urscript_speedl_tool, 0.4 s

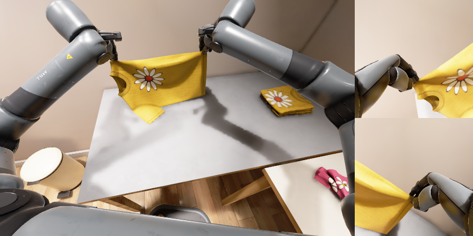R 115 266 585, -5 96 26, -17 -26 95, 0, tips 18 45 120, 25 60 125, 6 59 125, -13 52 121. L -253 264 516, -4 97 26, 18 26 -95, 0, tips 14 -51 119, 24 -51 123, 6 -56 124, -13 -50 121. Base. Camera 1306, 0 78 63, 100 0 0

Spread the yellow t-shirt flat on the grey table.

speedl(in_tool([-0.046, 0.054, -0.056, -0.09, 0.00, 0.00]), a=5) # right
rq_move(255) # right
set_thumb([0.000, 0.000, 0.000]) # right
set_index([0.000, 0.000, 0.000]) # right
set_middle([0.000, 0.000, 0.000]) # right
set_ring([0.000, 0.000, 0.000]) # right
speedl(in_tool([0.046, -0.053, -0.058, 0.11, 0.00, 0.00]), a=5) # left
rq_move(255) # left
set_thumb([0.000, 0.000, 0.000]) # left
set_index([0.000, 0.000, 0.000]) # left
set_middle([0.000, 0.000, 0.000]) # left
set_ring([0.000, 0.000, 0.000]) # left
set_base([0.000, 0.000, 0.000])
